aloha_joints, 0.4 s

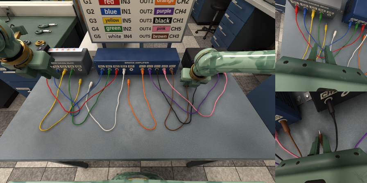R joints 103 46 -116 106 85 -71 97, 539 -246 18, 34 -5 -94, -14 -99 0, 11. L joints 96 72 -82 125 108 -100 84, 465 319 153, 34 0 -94, 0 -100 0, 23. Torso joints 304. Base. Head 0 53. Camera 154 0 471, 60 0 -80, 0 -100 0
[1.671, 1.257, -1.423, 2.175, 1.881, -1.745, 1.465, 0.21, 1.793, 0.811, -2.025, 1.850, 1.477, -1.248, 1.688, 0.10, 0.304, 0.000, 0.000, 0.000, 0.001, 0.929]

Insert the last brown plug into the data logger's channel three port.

[1.672, 1.256, -1.423, 2.175, 1.881, -1.746, 1.466, 0.21, 1.914, 0.877, -1.997, 1.944, 1.622, -1.354, 1.663, 0.00, 0.304, 0.000, 0.000, 0.000, 0.003, 0.929]
